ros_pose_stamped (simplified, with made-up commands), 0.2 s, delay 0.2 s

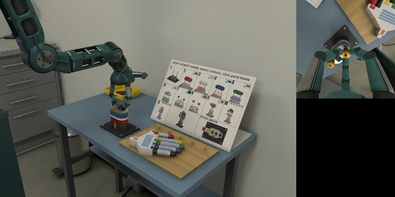R 452 -163 133, 0 1 -100, -100 7 0, 18, tips 0 -17 152, 16 9 152, -15 8 152. Base. Camera -506 -655 590, 86 34 -38, 37 -93 -1
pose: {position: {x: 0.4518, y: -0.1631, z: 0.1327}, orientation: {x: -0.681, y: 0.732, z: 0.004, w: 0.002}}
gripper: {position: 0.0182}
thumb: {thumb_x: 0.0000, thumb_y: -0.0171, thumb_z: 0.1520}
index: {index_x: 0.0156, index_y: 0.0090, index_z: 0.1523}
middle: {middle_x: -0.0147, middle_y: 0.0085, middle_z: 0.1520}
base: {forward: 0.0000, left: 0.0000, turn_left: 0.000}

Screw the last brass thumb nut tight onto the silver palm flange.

pose: {position: {x: 0.4517, y: -0.1622, z: 0.1338}, orientation: {x: -0.631, y: 0.775, z: 0.001, w: 0.001}}
gripper: {position: 0.0216}
thumb: {thumb_x: 0.0000, thumb_y: -0.0196, thumb_z: 0.1520}
index: {index_x: 0.0167, index_y: 0.0091, index_z: 0.1523}
middle: {middle_x: -0.0170, middle_y: 0.0099, middle_z: 0.1520}
